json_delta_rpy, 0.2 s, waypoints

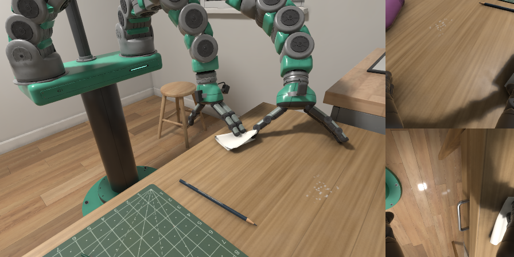R 662 49 732, 23 -11 -97, 97 -5 24, 126, tips 0 -102 125, 12 105 126, -12 103 128. L 889 99 763, 36 -53 -77, -86 -50 -6, 126, tips 0 103 125, 12 -102 129, -12 -102 129. Camera 1058 -408 1099, -63 59 -51, 71 70 -6

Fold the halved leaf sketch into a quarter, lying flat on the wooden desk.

{"right": {"position": {"x": -3.3, "y": -1.5, "z": -3.6}, "rotation": {"roll": -0.2, "pitch": 1.6, "yaw": 0.1}, "thumb": {"thumb_x": 0.0, "thumb_y": -0.2, "thumb_z": -0.4}, "index": {"index_x": 0.0, "index_y": -7.5, "index_z": 5.0}, "middle": {"middle_x": 0.0, "middle_y": -0.2, "middle_z": 0.3}}, "left": {"position": {"x": 1.0, "y": -0.1, "z": -3.8}, "rotation": {"roll": 0.8, "pitch": -1.7, "yaw": -0.1}, "thumb": {"thumb_x": 0.0, "thumb_y": -2.0, "thumb_z": 1.0}, "index": {"index_x": 0.0, "index_y": 0.0, "index_z": -0.4}, "middle": {"middle_x": 0.0, "middle_y": 0.0, "middle_z": -0.4}}}
